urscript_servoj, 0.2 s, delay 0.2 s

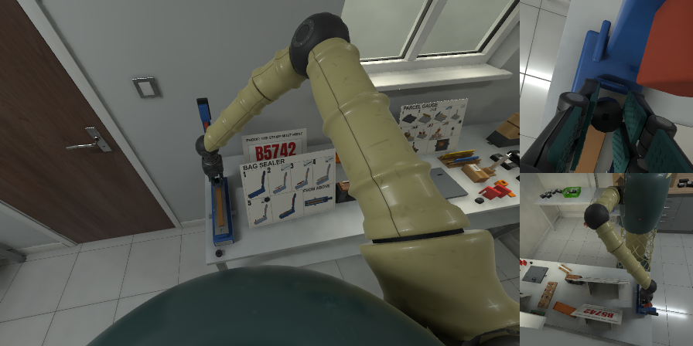R joints 111 -1 38 93 -72 -38 76, 738 109 126, 13 1 -99, 5 -100 0, 23. Torso joints 804. Base. Head -8 49. Camera 127 -11 850, 65 -9 -76, -13 -99 0
servoj([1.9293, -0.0177, 0.6637, 1.6181, -1.2631, -0.6672, 1.3222])
rq_move(202)
set_torso([0.804])
set_base([0.000, 0.000, 0.0000])
set_head([-0.1321, 0.8564])

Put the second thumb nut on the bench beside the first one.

servoj([1.9491, -0.0191, 0.6600, 1.6474, -1.2656, -0.6579, 1.3435])
rq_move(212)
set_base([0.000, 0.000, -0.0001])
set_head([-0.1342, 0.8541])
